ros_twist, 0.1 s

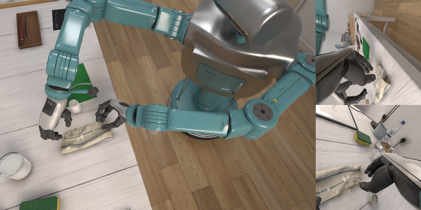R 699 -391 805, -3 -1 -100, 99 -12 -3, 28, tips 15 26 124, 21 68 125, 4 68 126. L 618 -299 788, 53 -49 -69, 64 77 -6, 13, tips 15 -34 124, 21 -61 125, 4 -63 125. Camera 840 -50 1430, -49 -16 -86, -42 91 7

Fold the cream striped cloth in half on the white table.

right_twist: {linear: {x: 0.012, y: 0.007, z: 0.008}, angular: {x: 0.00, y: -0.04, z: -0.69}}
right_gripper: {position: 0.030}
right_thumb: {thumb_x: -0.002, thumb_y: -0.018, thumb_z: 0.000}
right_index: {index_x: 0.002, index_y: 0.009, index_z: 0.000}
right_middle: {middle_x: 0.000, middle_y: 0.011, middle_z: 0.000}
left_twist: {linear: {x: 0.000, y: -0.001, z: 0.000}, angular: {x: 0.00, y: 0.00, z: 0.00}}
left_gripper: {position: 0.014}
left_thumb: {thumb_x: 0.000, thumb_y: 0.029, thumb_z: -0.001}
left_index: {index_x: 0.000, index_y: -0.013, index_z: 0.002}
left_middle: {middle_x: 0.000, middle_y: 0.000, middle_z: 0.000}
